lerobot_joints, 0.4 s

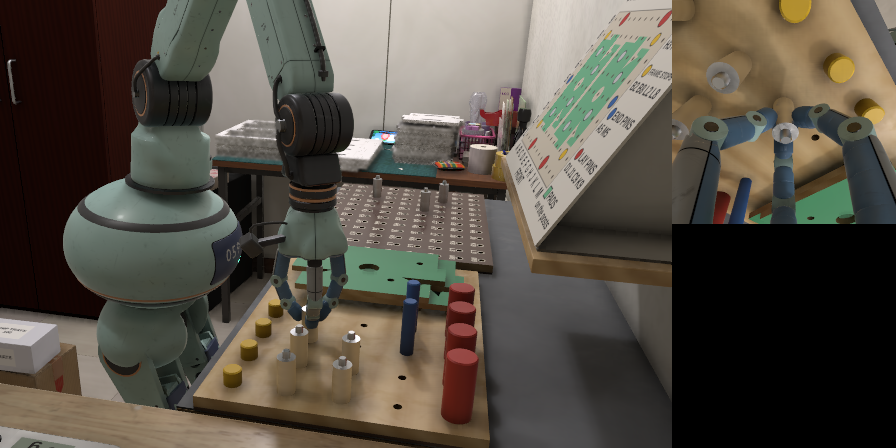R joints 45 34 107 5 36 -157, 341 -345 938, 0 0 -100, -31 95 0, 15, tips 0 -15 146, 14 8 146, -13 7 146. Torso joints 320. Base. Camera 500 -1054 1311, -17 93 -32, 98 19 3
{"j1.pos": 45.1, "j2.pos": 33.8, "j3.pos": 107.1, "j4.pos": 5.1, "j5.pos": 36.2, "j6.pos": -157.4, "grip.pos": 11, "thumb_x.pos": 0.0, "thumb_y.pos": -15.2, "thumb_z.pos": 145.7, "index_x.pos": 14.3, "index_y.pos": 8.1, "index_z.pos": 146.0, "middle_x.pos": -13.1, "middle_y.pos": 7.0, "middle_z.pos": 146.1, "t1.pos": 320.2, "forward.pos": 0.0, "left.pos": 0.0, "turn_left.pos": 0.0}

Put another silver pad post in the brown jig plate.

{"j1.pos": 45.2, "j2.pos": 33.3, "j3.pos": 107.1, "j4.pos": 5.1, "j5.pos": 36.7, "j6.pos": -157.4, "grip.pos": 16, "thumb_x.pos": 0.0, "thumb_y.pos": 12.8, "thumb_z.pos": 127.5, "index_x.pos": -19.3, "index_y.pos": -11.7, "index_z.pos": 117.5, "middle_x.pos": 20.2, "middle_y.pos": -11.8, "middle_z.pos": 116.8, "t1.pos": 320.2, "forward.pos": 0.0, "left.pos": 0.0, "turn_left.pos": 0.0}
